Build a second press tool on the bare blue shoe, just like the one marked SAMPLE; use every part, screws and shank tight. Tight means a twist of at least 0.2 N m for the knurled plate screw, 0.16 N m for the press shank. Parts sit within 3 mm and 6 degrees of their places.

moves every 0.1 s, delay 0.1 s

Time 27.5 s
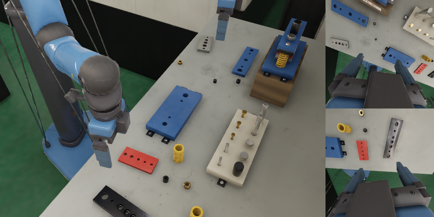C547 R474650353500600500477500403094e430614417 L552635462500600500476500403094e489592509

hold
B502499498
B507497492
B514493485
B521490478
B526488474
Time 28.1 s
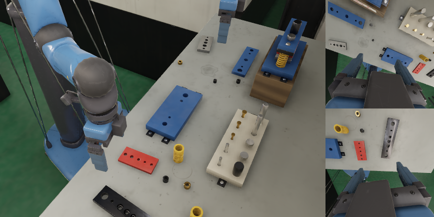C547 R472649349500600500473500404094e431614414 L553634456500600500473500404094e492592505

B528487471
B528486470
B527487471
B523489475
R498498502 B518492480
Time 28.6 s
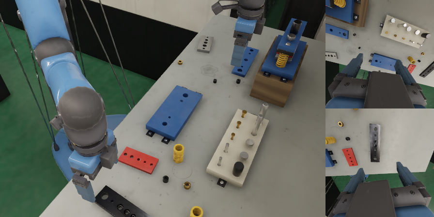C547 R469650331500600500463500407094e434614401 L561635427500600500463500407094e504592485

B512495487
hold
hold
hold
hold
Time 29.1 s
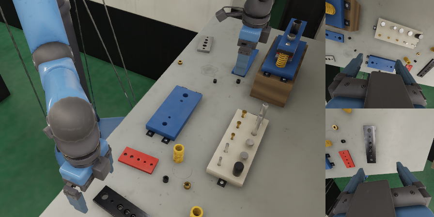C547 R467650326500600500460500408094e434614396 L562635420500600500460500408094e509592477

hold
hold
hold
hold
hold
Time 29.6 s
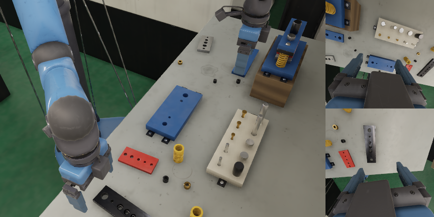C547 R467650326500600500460500408094e434614396 L562635420500600500460500408094e508592477

hold
L499500501
R500505500e500505500 L500505500e500505500
R500513500e500513500 L500513499e500513500
R500518500e500519500 L500518500e500519500
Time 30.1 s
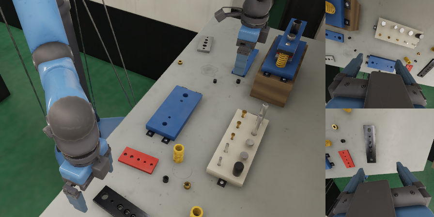C547 R466651327500600500460500408094e435615396 L562636420500600500460500408094e508593477

R500517500e500518500 L500517500e500518500
R500511500e500512499 L500511500e500512500
hold
hold
hold
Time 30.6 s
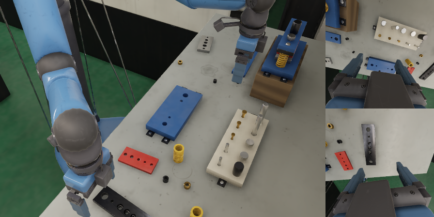C547 R466658326500600500460500408094e435622396 L562643420500600500460500408094e508600477

hold
hold
R515504508500499500460 L499507515500505500484
R531508516500497500460 L498513531500511500500
R541509522500496500460 L496517543500515500500
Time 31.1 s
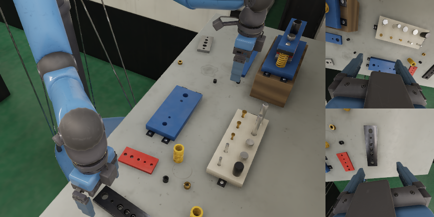C547 R471659329500600500461500408094e435622397 L562645424500600500455500411094e508602479

R545509525500496500500 L496518548500517500500
R547511526500495500500 L495520550500517500500
R548511526500495499460 L495521549501518500500
R547511525500496499460 L495521548501518500500
R547512525500496499472 L495520548501517500500
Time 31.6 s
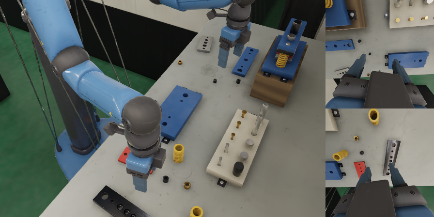C547 R496665342500600500469500405054e443621400 L559655451500600500429500430078e499616497

R548512525500495499500 L496520549500517500500
R548511525500495500500 L496520549500518500500
R548510526500496500500 L495520549501518500500
R547510525500496499500 L495520548501517500500
R547511525500495499500 L495521548501517500500
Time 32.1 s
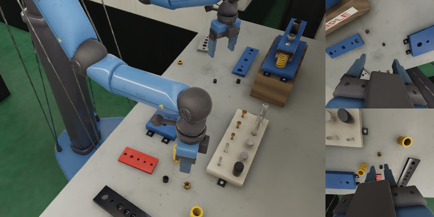C547 R522671356499600500477499403026e455617401 L557666477500600500410500457078e488624512

R546511524500495499500 L496520548500518500500
R540509521500496499500 L495520549500518500500
R533507517500497499500 L495520549501518500500
R523505512 L495520549501518500500
R513502507501499499500 L495520549501517500500
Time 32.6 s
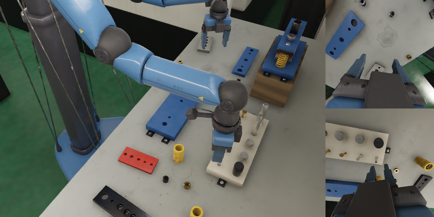C547 R544677368500600499485499401026e471609402 L554678504500600500401500490078e478627522

R506500503 L495519548501517500500
R502500500500500500500 L495519546501517500500
L496517540500515499500
L497513533500512499500
L498509523501509500500
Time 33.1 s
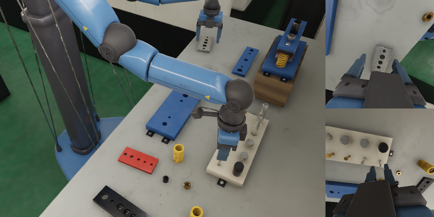C547 R546677369500600500485500401026e475606402 L552687527500600499402500518078e472628526

L500505514501505500500
L500502506
hold
hold
hold
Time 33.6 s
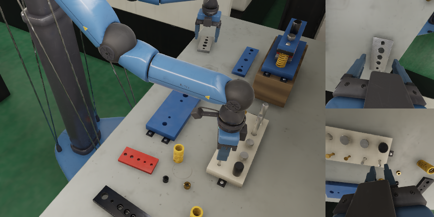C547 R546677369500600500485500401026e475606402 L552690534500600500404500526078e472628526

hold
R500511500
R500522499
R500521499
R499514500 L500500500
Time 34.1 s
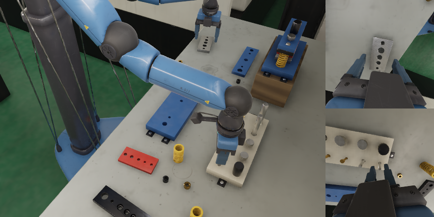C547 R546683369500600500485500401026e476605401 L552690534500600500404500526078e472628526

R499507500
hold
R500499500
R500499500500500500474
hold
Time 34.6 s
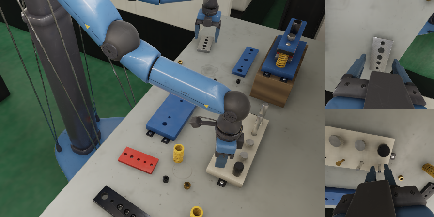C547 R546686369500600500485500401026e477604400 L552690534500600500404500526078e472628526

hold
hold
hold
hold
hold
hold
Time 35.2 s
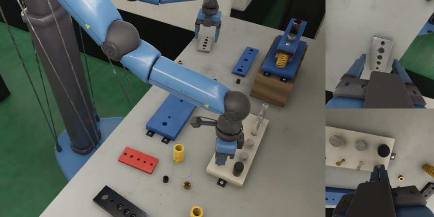C547 R546686369500600500485500401007e477604400 L552690534500600500404500526078e472628526

R500484500
R499469502
R492463511
R483467521
R475481531
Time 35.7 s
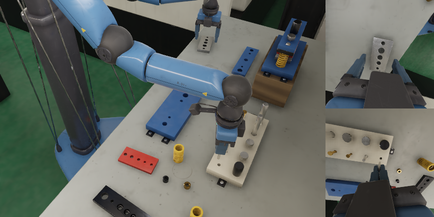C547 R544673371500600500485500401007e472608403 L552690534500600500404500526078e472628526

R470496539
R468505542
R468508541
R468509541
R468508541
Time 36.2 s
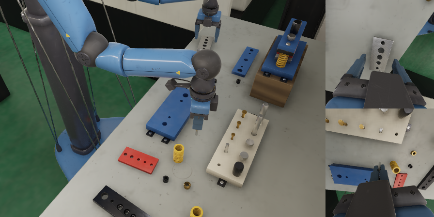C547 R528673392500600500485500401007e454621415 L552690534500600500404500526078e472628526

R468508540
R470508538
R474507533
R479505527
R486504518
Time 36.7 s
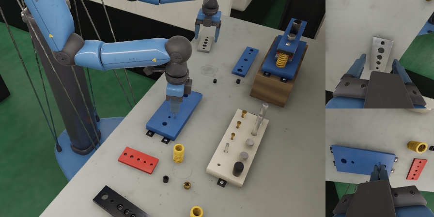C547 R512676412500600500485500401007e435627424 L552690534500600500404500526078e472628526

R492502510
R496501505
hold
hold
hold
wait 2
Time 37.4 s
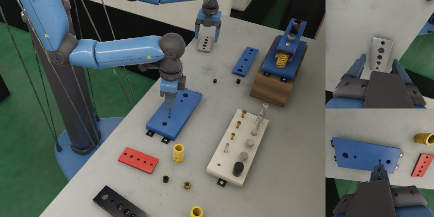C547 R509677416500600500485500401007e430628425 L552690534500600500404500526078e472628526

hold
R500505500
R500511500
R500512500
R500510500
R500510500
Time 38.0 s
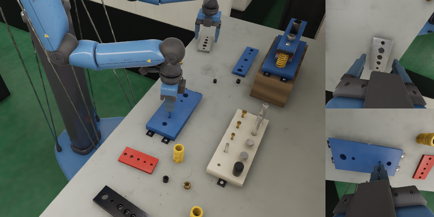C547 R509682416500600500485500401007e430628425 L552690534500600500404500526078e472628526

R499511500
R499507500
hold
hold
R500502500500500500515
R500502500500500500510
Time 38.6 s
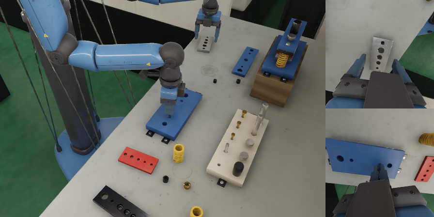C547 R509685416500600500485500401007e430628425 L551690534500600500404500526078e472628526

hold
hold
hold
R500499500
R500489500
R500473500
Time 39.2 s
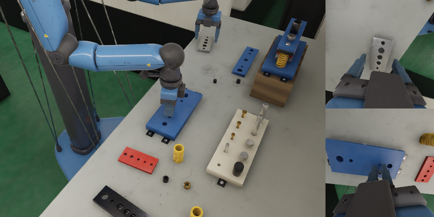C547 R509685416500600500485500401017e430628425 L552690534500600500404500526078e472628526

R507464494500498500511
R519465484500496500500
R532477475500495500500
R540494469500494500500
R543505465500493500500
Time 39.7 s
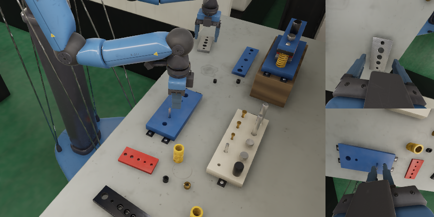C547 R517670410501600500490500401027e439626423 L551690534500600500404500526078e472628526

R543508464500492500500
R543509465499492500500
R543509466499493500500
R540508469499494499500
R535507472500494499500
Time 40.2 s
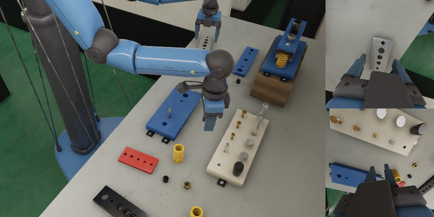C547 R540674391499600500504500400028e464616414 L552690534500600500404500526078e472628526

R526506479500495499500
R517503486499497499500
R509502493
R503500498
hold
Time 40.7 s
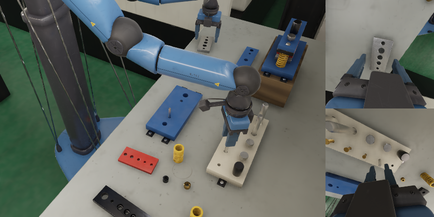C547 R553677381500600500511500401028e478604407 L552690534500600500404500526078e472628526

hold
R500500500
hold
hold
hold
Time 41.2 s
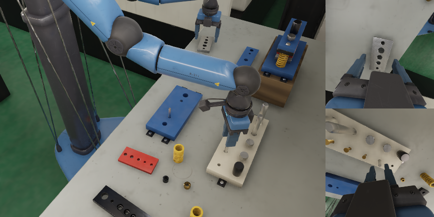C547 R553677381500600500511500401028e478605407 L552690534500600500404500526078e472628526

R500511500
R500522500
R500521500
R500513500
R499507500
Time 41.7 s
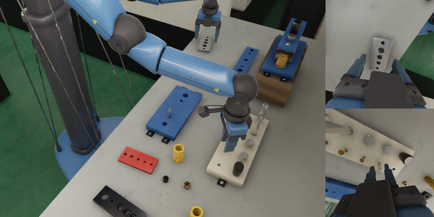C547 R553684381500600500511500401028e481602406 L552690534500600500404500526078e472628526

hold
R500499500
R500499500500500500472
hold
hold
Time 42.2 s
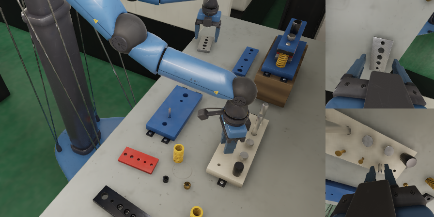C547 R553686381500600500511500401028e481602406 L552690534500600500404500526078e472628526

hold
hold
hold
hold
hold
hold
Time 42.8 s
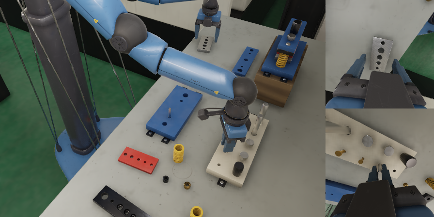C547 R553686381500600500511500401010e481602406 L552690534500600500404500526078e472628526

hold
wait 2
R500483500
R499467502
R492463513
R484467526
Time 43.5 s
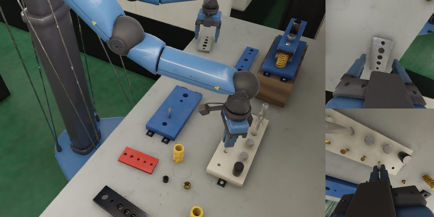C547 R553679381500600500511500401009e478605407 L552690534500600500404500526078e472628526

R477482538
R474497544
R472505547
R472508547
R472509546
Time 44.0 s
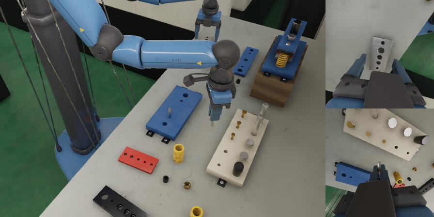C547 R541671401501600499511499401009e463617418 L552690534500600500404500526078e472628526

R472508546
R473508546
R474508544
R477506538
R481505531
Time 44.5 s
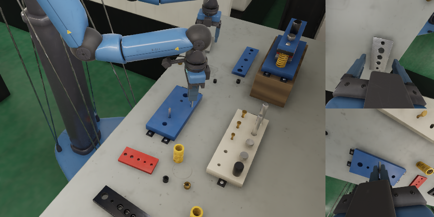C547 R527676426500600499511499401009e447624426 L552690534500600500404500526078e472628526

R487504522
R492503513
R497501506
hold
hold
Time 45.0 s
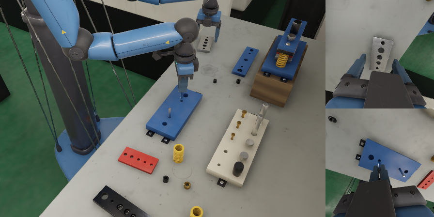C547 R520677437500600500511499401009e441626429 L552690534500600500404500526078e472628526

hold
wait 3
R499505500
R499510500
R500511500
R500510500
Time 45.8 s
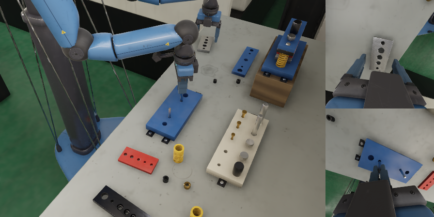C547 R520680437500600500511500401009e441626428 L552690534500600500404500526078e472628526

R500510500
R499511500
hold
R500502500
hold
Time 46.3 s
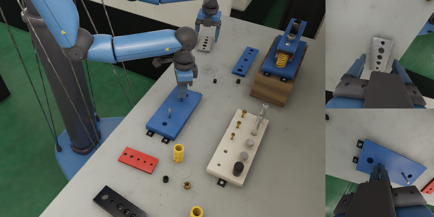C547 R520685437500600500511500401009e441626428 L552690534500600500404500526078e472628526

hold
L500510500500501500500
L500519500
L500517500
L501511500
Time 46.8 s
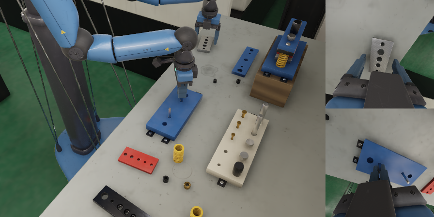C547 R520685437500600500511500401009e441626428 L551693534500600500404500527078e472628526

hold
hold
L500500500
R500501500501500500514 L499500500500500500468
R500501500501500500510
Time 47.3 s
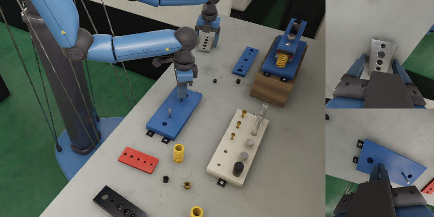C547 R520685437500600500511500401009e441626429 L552697534500600500404500527078e473628526

L500500500
hold
hold
R499500500
hold
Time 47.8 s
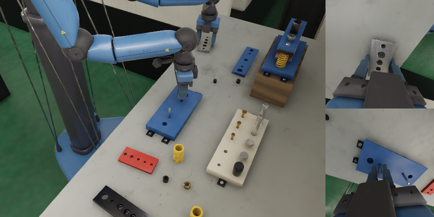C547 R520685437500600500511500401019e441626428 L552697534500600500404500527056e472628526

hold
hold
hold
R500482499 L499482498500498500500
R499467495500498500517 L497466493500494500500
R496474476500494500500 L491461478500483500500
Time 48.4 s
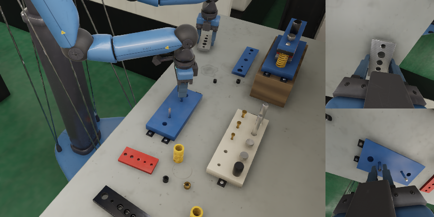C547 R520682436500600500511500401019e440626428 L551695534500600500403500526056e472628526

R491490455500489500500 L482465463500471500500
R489499445500487500500 L478476455500464500500
R489502444500487500500 L477488452500461500500
R489504444499487500500 L477494452500461500500
R490504444499486500500 L478495453499461500500
